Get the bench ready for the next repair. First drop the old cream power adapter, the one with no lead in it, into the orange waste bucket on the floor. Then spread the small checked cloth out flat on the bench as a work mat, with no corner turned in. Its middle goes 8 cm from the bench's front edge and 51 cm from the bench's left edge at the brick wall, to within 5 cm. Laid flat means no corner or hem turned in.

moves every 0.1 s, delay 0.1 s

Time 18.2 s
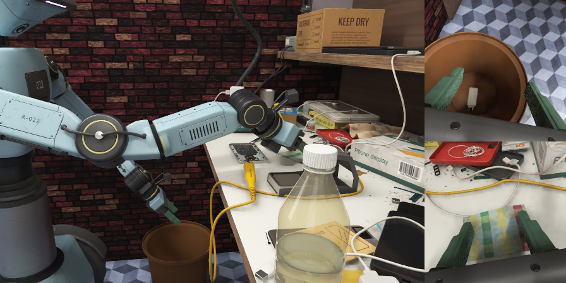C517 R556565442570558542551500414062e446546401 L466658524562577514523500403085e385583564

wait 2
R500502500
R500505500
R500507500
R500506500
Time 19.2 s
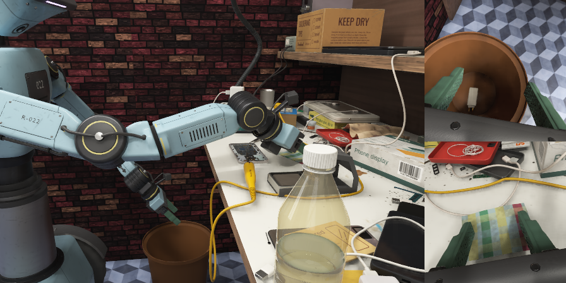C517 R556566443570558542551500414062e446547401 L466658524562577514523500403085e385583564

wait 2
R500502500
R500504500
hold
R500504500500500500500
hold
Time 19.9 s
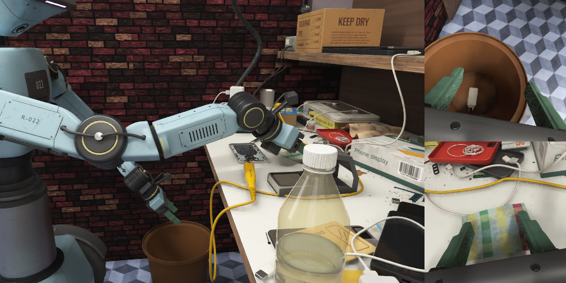C517 R556566443571557542551500414061e446547401 L466658524562577514523500403085e385583564

hold
R500505500
R499506500500500501495
hold
hold
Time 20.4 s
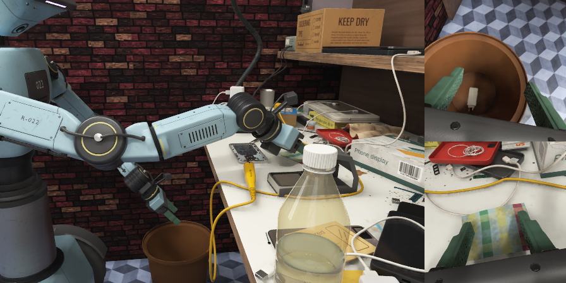C517 R556566443571556542551500414057e446548400 L466658524562577514523500403085e385583564

R500506499499500501495
hold
R500506499499500501495
hold
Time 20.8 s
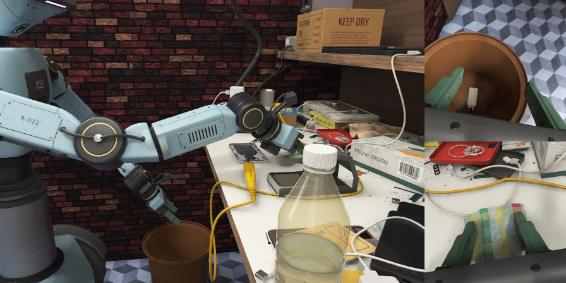C517 R556566443571556542551500414052e446548400 L466658524562577514523500403085e385583564

R500506499499500501495
hold
R500506499500500502495
hold
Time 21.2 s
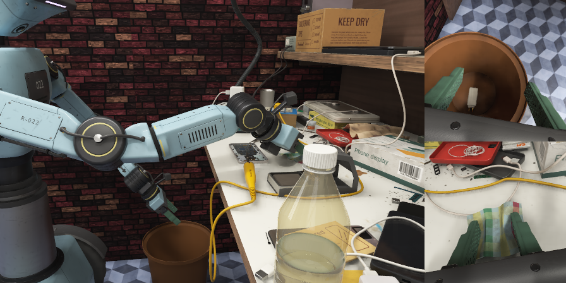C517 R556566443571556542551500414043e446548400 L466658524562577514523500403085e385583564

R500506499499500501495
hold
R500506500499500501495
hold
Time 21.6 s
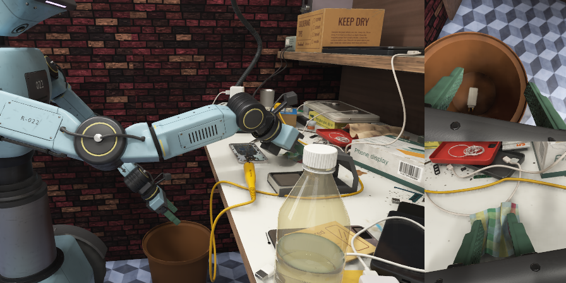C517 R556566443571556542551500414029e446547400 L466658524562577514523500403085e385583564

R500506499500500501495
hold
R500506499499500502495
hold
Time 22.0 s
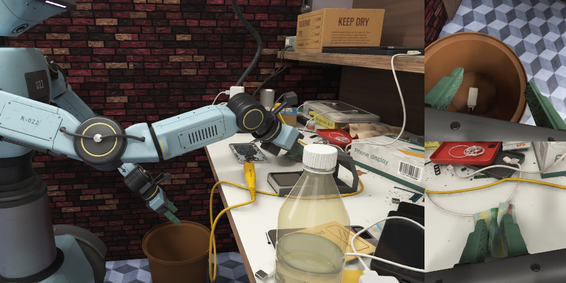C517 R556566443571556542551500414019e446547400 L466658524562577514523500403085e385583564

R500506500499501501495
hold
R499506499500500501495
hold
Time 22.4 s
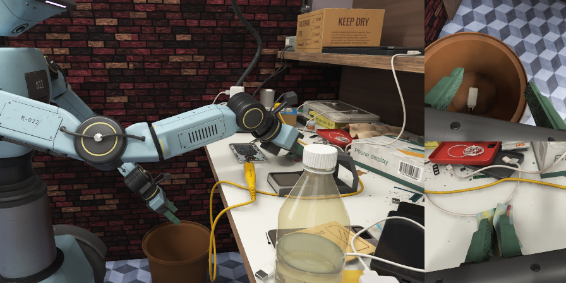C517 R556566443571556541550500414014e446547401 L466658524562577514523500403085e385583564

R500506499499500502497
hold
R500506500499500501497
hold
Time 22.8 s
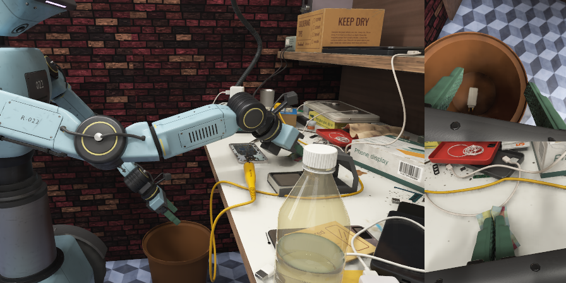C517 R556566443571557542551500414003e446547400 L466658524562577514523500403085e385583564

hold
R500506500500500501505
R500502500
R500496500
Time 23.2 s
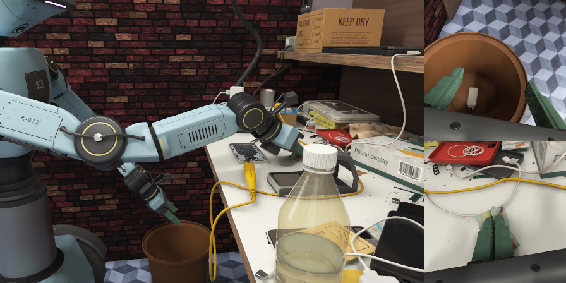C517 R556566443571556542551500414003e446547400 L466658524562577514523500403085e385583564

R500485500500501501500
R499473500500503500500
R494463504500505500500
R488458511500506500500
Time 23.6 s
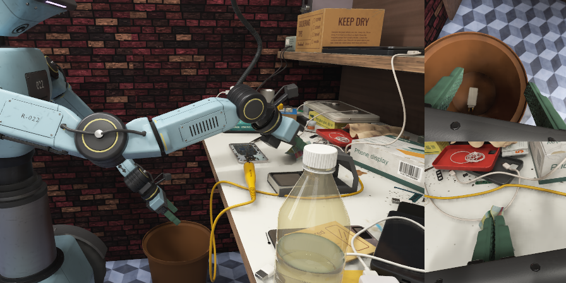C517 R556561443571557540549500413003e447545400 L466658524562577514523500403085e385583564

R479467520499507500500
R470480529500508500500e497509499
R465492534500509500500e498507495
R464497535500508500500e500499493
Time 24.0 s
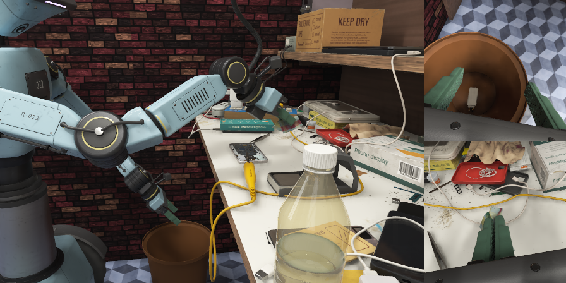C517 R547547451575557532540500408003e447546399 L466658524562577514523500403085e385583564

R463499536500508500500e502493497
R464500535501508501500e503488501
R463502536501508501500e505483505
R464504535500508500500e505482510
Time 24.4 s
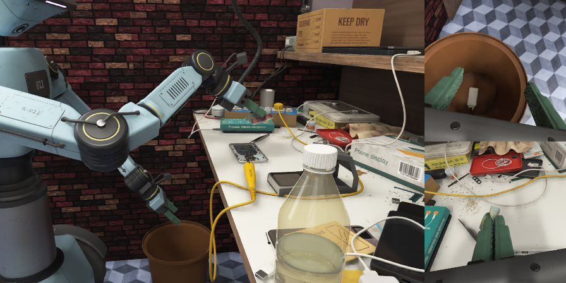C517 R531546466579557523528500404003e447544398 L466658524562577514523500403085e385583564

R465511533500508500500e505481514
R470519528500508501500e503485515
R481526517500507501500e502490512
R492527508500505500500e501495507
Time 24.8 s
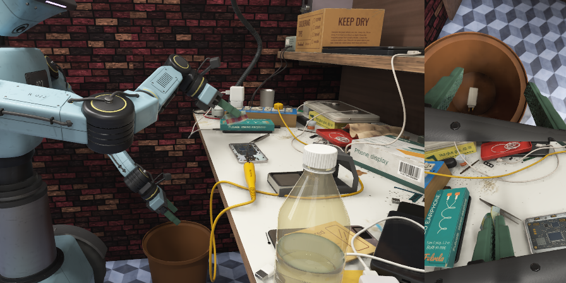C517 R516551480581557513516500401003e449536403 L466658524562577514523500403085e385583564

R498524501500503500500e500498500
R500519500501502500500e501496501
R500516500e501496500
R500512500500501501500e500499500
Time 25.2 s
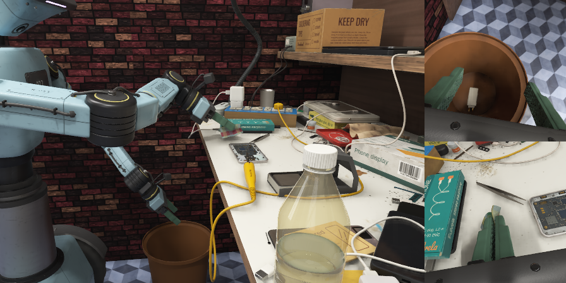C517 R514561482582557509510500401003e449535405 L466658524562577514523500403085e385583564

Re500499501
R500501500
hold
hold
